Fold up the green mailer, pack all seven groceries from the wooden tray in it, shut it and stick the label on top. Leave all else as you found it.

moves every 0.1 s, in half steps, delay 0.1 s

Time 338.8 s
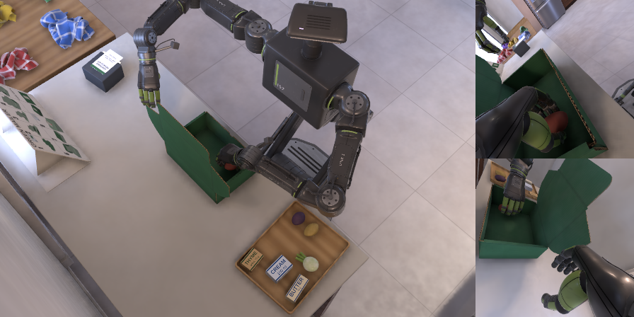C560 R432887540501600492510492401051t515514624i521580625m504580625r487581622l472582610e466846630 L503919488500600500567500426034t514478624i521430626m504428626r487431621l472432609e579867425

L504524499
L502524500
L502518502
L502512502t501483496m501506498r500502500
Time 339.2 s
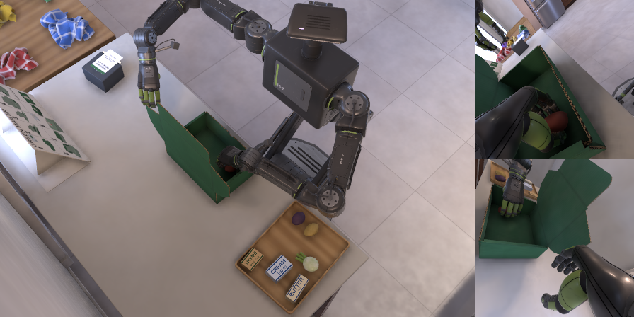C560 R432887540501600492510492401051t515514624i521580625m504580625r487581622l472582610e466846630 L503922488500600500567500426034t514478624i521430626m504428626r487431621l472432609e579869426

L502506502
hold
hold
hold
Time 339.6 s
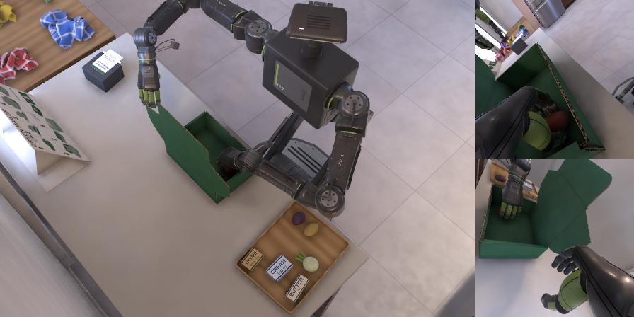C560 R432887540501600492510492401051t515514624i521580625m504580625r487581622l472582610e466846630 L503925488500600500567500426034t514478624i522430626m505428626r487431622l472432609e579870426

Lt501492499i500505499m500503499
Lt499500500i500501500m500501500r500501500
Lt500502500i500498500m500498500r500498500l500498500
Lt500504500i500495500m500495500r500495500l500495500
Lt500506500i500491500m500492500r500492500l500487500
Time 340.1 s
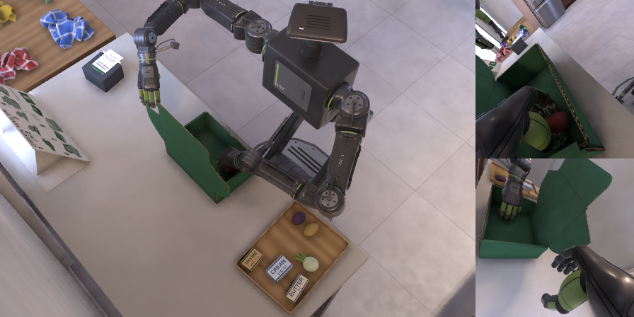C560 R432887540501600492510492401051t515514624i521580625m504580625r487581622l472582610e466846630 L503925488500600500567500426038t515481625i522429626m505427626r487430622l472431609e579870426

Lm500494500r500491500
Lt500502500i499496500m500498500
Lr500497500
hold
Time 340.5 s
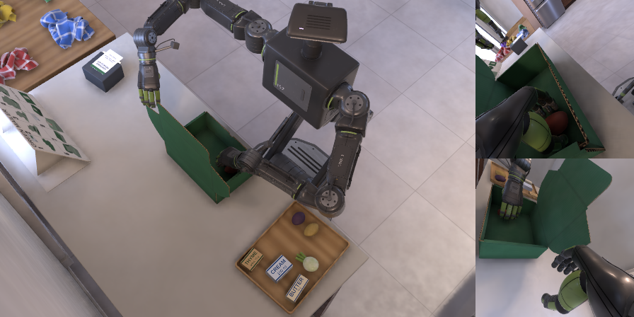C560 R432887540501600492510492401051t515514624i521580625m504580625r487581622l472582610e466846630 L503924488500600500567500426049t514485625i521421626m505421626r487421622l472419609e579870426

hold
L504474497m499500500
L504444497
L502420498
L504408497
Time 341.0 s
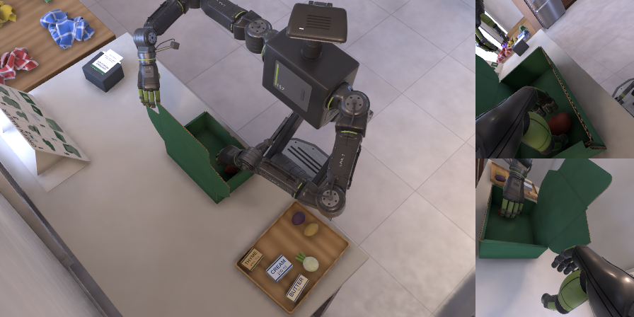C560 R432887540501600492510492401051t515514624i521580625m504580625r487581622l472582610e466846630 L503919488500600500567500426048t515485625i521421626m504421626r487421622l472419609e579867425

L513406490
L527418478500498500500t500501500r501499500l500499500e526452484
L548452458500496500500e558466481
L568482441500494500500i500499500m500499500
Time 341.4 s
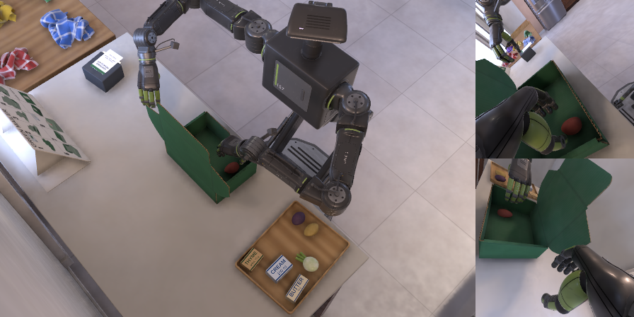C560 R432887540501600492510492401051t515514624i521580625m504580625r487581622l472582610e466847630 L505900485500600500568500426048t515485625i521421626m504421626r487421622l472419609e582857423

L577498433500494500500
L576502431500494498500t500501500m500498500r500499500l501499500
L574504432500494498500
L574506432500494500500
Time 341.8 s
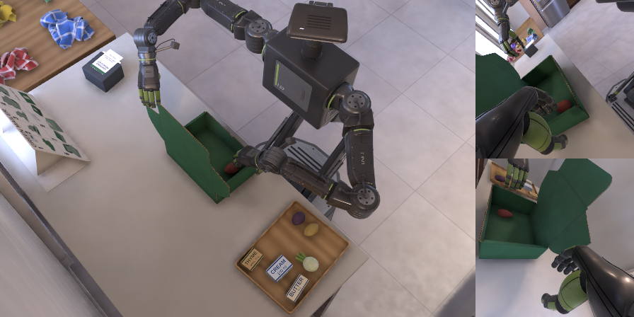C560 R432887539501600492510492401051t515514624i521580625m504580625r487581622l472582610e466846630 L521898472499600500571500429050t515486625i521420626m504420626r488420622l472418609e603856420

L574510432500494500500
L572516432500494498500
L573520434500494498500
L573522436500494500500
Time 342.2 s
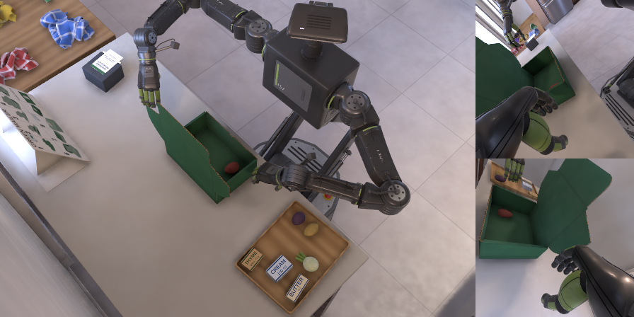C560 R432887540501600492510492401051t515514624i521580625m504580625r487581622l472582610e466846630 L536901457499600500574500433051t514486625i521420626m504419626r488419622l473417609e626855423

L571522436500492500500
L571520434500492500500
L570520432500494498500
L572520432500494498500
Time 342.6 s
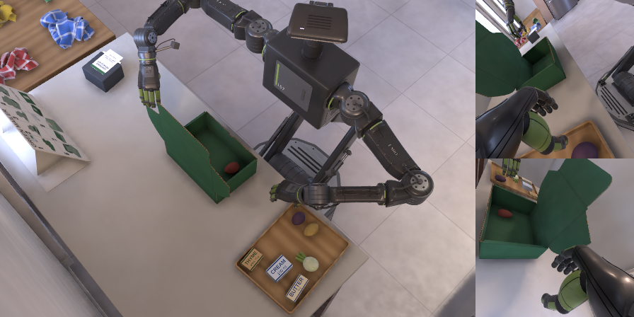C560 R432887540501600492510492401051t515514624i521580625m504580625r487581622l472582610e466846630 L552906443499600500578501437051t514486625i521420626m504419626r488419622l473417609e643852431

L574522432500494500500
L573526434500494500500
L559544448
L539562468500498498500
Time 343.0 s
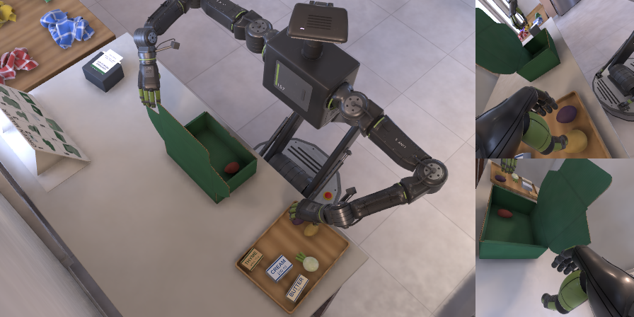C560 R433887540501600492510492401051t515514624i521580625m504580625r487581622l472582610e466846630 L568911429499600500580501441051t514486625i521420626m504419626r488419622l473417609e653848438

L518560485500498498500
L503546495
L500524500
L500506502
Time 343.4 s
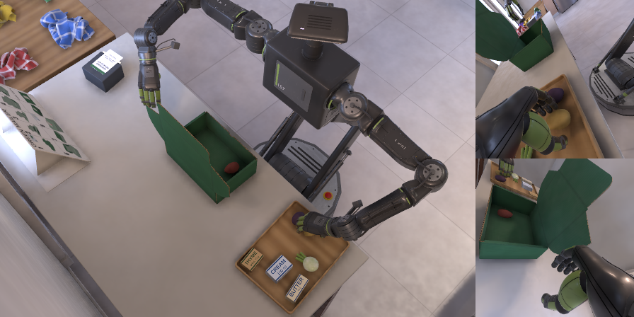C560 R433887540500600492510492401051t515514624i521580625m504580625r487581622l472582610e466846630 L573923424500600500581500442051t514486625i521420626m504419626r488419622l473417609e653849438

hold
hold
hold
hold
L498498500
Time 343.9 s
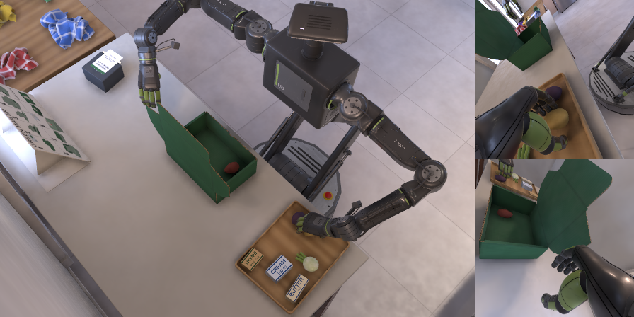C560 R433887540500600492510492401051t515514624i521580625m504580625r487581622l472582610e466846630 L573924424500600500581500442051t514486625i521420626m504419626r488419622l473417609e653849438

hold
L498498500
hold
hold
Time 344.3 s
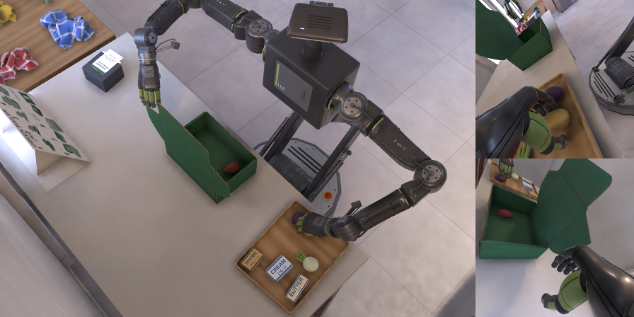C560 R433887540500600492510492401051t515514624i521580625m504580625r487581622l472582610e466846630 L573924424500600500581500442051t514486625i521420626m504419626r488419622l473417609e653849438

Lt501495500i500505500m500506500r500505500l500504500
hold
Lt500495500i500505500m500506500r500505500l500504500
Lt500495500i500506500m500506500r500505500l500504500
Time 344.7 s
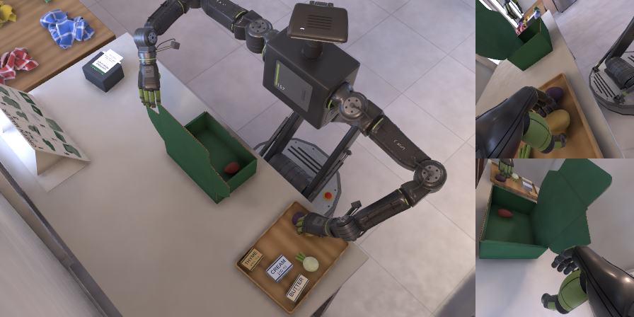C560 R433887540500600492510492401051t515514624i521580625m504580625r487581622l472582610e466846630 L572924424500600500581500442043t515483625i521424626m504424626r488423622l473421609e653849438

Lt500496500i500506500m500506500r500505500l500504500
Lt500496500i500506500m500506500r500505500l500504500
Lt500499499i500502499m500501499r500507500l500506500
L500500500t500492499i500504499m500502499r500506500l500508500
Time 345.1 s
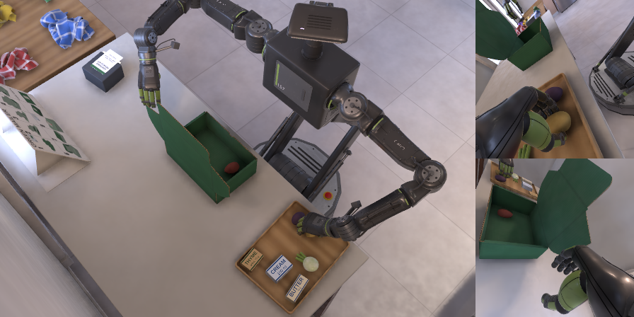C560 R433887540500600492510492401051t515514624i521580625m504580625r487581622l472582610e466846630 L572924424500600500581500442036t515480625i521429626m504430626r488429622l473425609e653849438

Lt501485497i500507498m501503498
Lt501481496i500509498m501505499
Lr500503499
Lt501482496i500510498m500506499l500501500
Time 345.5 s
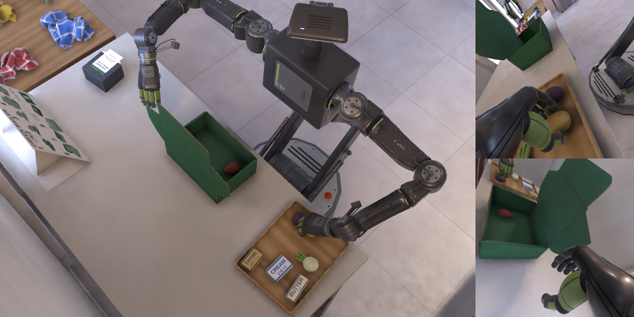C560 R433887540500600492510492401051t515514624i521580625m504580625r487581622l472582610e466846630 L572924424500600500581500442034t515478624i521429625m504429626r488433622l473433609e652849437

Lt501483496m500506498
hold
Li499510498
L500494500
L500474502
L495452505
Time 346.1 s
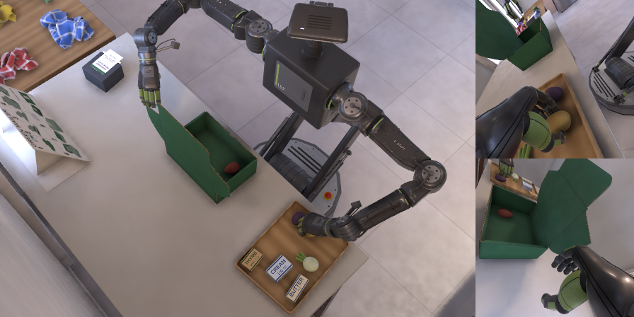C560 R433887540500600492510492401051t515514624i521580625m504580625r487581622l472582610e466846630 L572924424500600500581500442033t516478624i521429626m504430626r488434622l473433609e652849437

L479440521500502500500
L460438541
L446446555500504500500
L437456562500506500500
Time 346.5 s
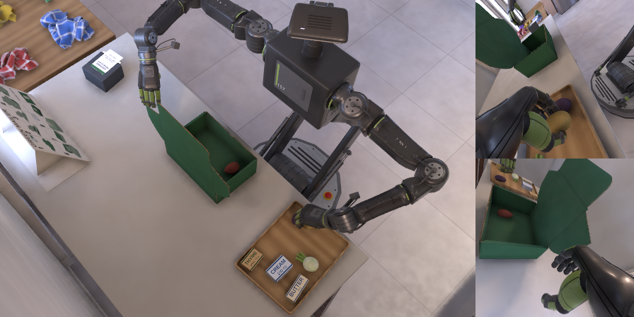C560 R433887540500600492510492401051t515514624i521580625m504580625r487581622l472582610e466846630 L568912429500600500581500441033t516478624i521429626m504430626r488434621l473433609e653848438

L435464563500506500500
L435468561500504500500e452512467
L433468561500504502500e442506465
L433468563500506502500
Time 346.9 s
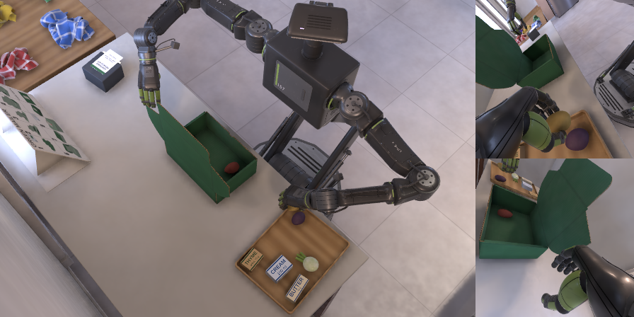C560 R432887540500600492510492401051t515514624i521580625m504580625r487581622l472582610e466846630 L554904442500600500578499438033t516478624i521429626m504430626r488434621l473433609e645851432

L435468563502506500500
L435468563502504500500
L433474563500504502500
L433482565500506502500t499483496
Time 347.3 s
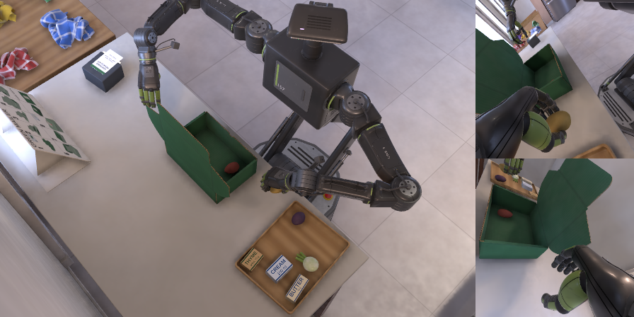C560 R432887540500600492510492401051t515514624i521580625m504580625r487581622l472582610e466847630 L539897455500600500576500435033t516478624i521430626m504430626r488434621l473433609e629853424

L434488567500506502500
L435494567500504500500e401500487
L435498567500504500500e400498493
L433498565500506502500
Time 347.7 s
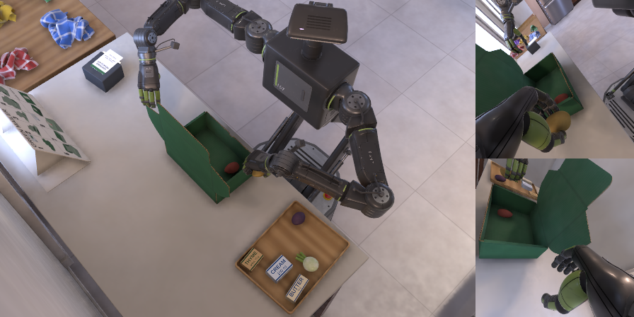C560 R432887540501600492510492401051t515514624i521580625m504580625r487581622l472582610e466847630 L524895470501600500573500432033t515478624i521430626m504430626r488434621l473433609e607854420

L434498567500506502500
L432496569500506502500
L432496567500506502500
L433498565500504502500
